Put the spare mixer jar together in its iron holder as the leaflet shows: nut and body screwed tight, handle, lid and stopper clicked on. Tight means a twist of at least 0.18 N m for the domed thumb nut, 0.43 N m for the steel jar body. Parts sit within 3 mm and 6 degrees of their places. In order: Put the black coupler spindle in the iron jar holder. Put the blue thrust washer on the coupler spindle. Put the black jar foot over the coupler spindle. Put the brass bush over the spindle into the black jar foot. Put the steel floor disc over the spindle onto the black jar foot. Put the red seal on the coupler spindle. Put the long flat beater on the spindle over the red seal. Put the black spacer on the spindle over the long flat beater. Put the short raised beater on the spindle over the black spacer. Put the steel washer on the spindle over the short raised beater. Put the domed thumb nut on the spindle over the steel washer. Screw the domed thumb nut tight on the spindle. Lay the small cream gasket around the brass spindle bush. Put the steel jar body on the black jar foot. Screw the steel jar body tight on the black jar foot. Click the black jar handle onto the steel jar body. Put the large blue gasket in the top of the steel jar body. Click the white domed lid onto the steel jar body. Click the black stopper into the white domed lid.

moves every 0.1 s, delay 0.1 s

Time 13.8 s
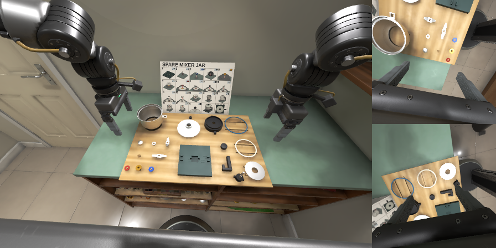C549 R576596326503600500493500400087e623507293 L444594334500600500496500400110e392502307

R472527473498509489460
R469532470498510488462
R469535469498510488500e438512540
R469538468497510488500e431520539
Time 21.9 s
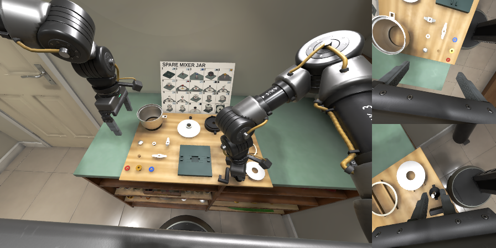C549 R558639301534593487464500407028e579535325 L444594334500600500496500400110e392502307

R493475502
R490481503
R489489504
R493495503
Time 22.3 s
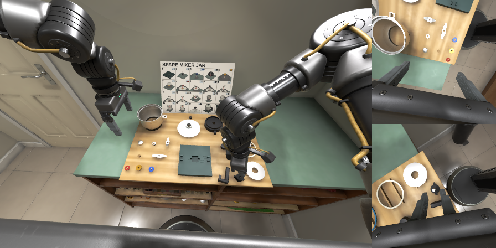C549 R555629302533593487464500407028e577526323 L444594334500600500496500400110e392502308

hold
hold
hold
hold
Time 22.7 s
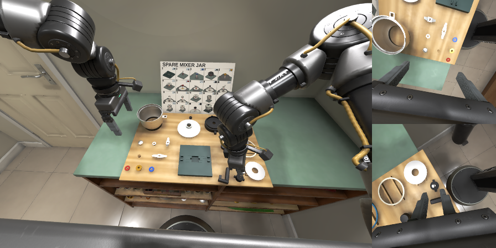C549 R554628303534593487464500407028e577525323 L444594334500600500496500400110e392502307

R504510499
R507520497
R509525496e502520505
R509523497
